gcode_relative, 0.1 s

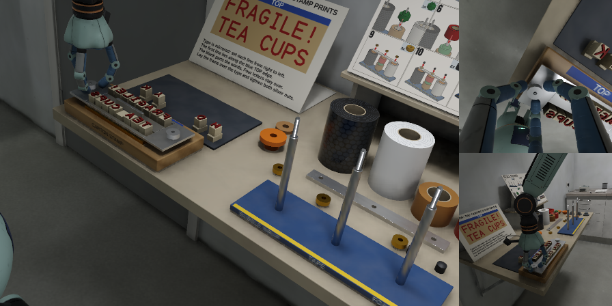R 358 152 62, -1 0 -100, 5 -100 0, 31, tips 0 -24 146, 20 12 146, -20 12 146. Base. Camera -232 -695 589, 66 50 -56, 66 -74 11

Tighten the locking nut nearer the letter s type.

G91 G1 X0.0 Y0.0 Z0.0 A0.2 B-0.2 C12.2 S33.1
